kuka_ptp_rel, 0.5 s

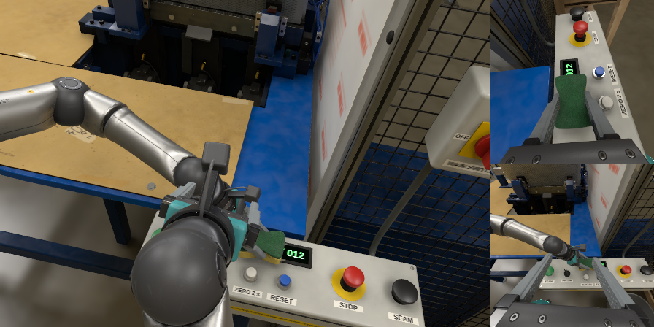R joints 60 53 -25 133 -97 84 29, 393 -92 291, 54 56 -63, 66 -75 -9, 80. L joints 74 23 -94 86 -124 42 31, 528 -65 13, 46 -46 -76, -70 -71 0, 46. Torso joints 280. Camera 220 -332 695, 44 51 -74, 82 -56 10

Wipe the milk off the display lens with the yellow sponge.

L: PTP_REL {A1 4.37, A2 8.33, A3 2.90, A4 12.74, A5 1.44, A6 6.65, A7 3.47}
L: GRIP(43.9)
